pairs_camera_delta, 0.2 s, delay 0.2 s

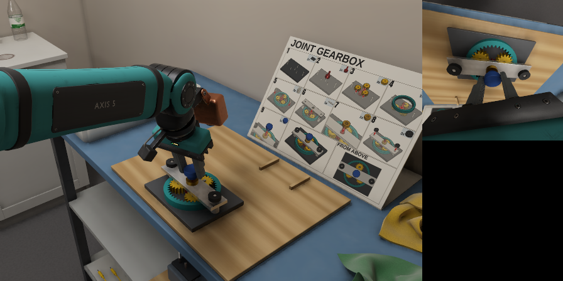R -42 63 878, 15 68 71, -87 -25 43, 34. Camera 591, -1 -86 -51

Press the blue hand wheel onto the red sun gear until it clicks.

position x=+0 y=+5 z=+2 rotation rx=-0.1 ry=+0.0 rz=+0.0 grip=-9
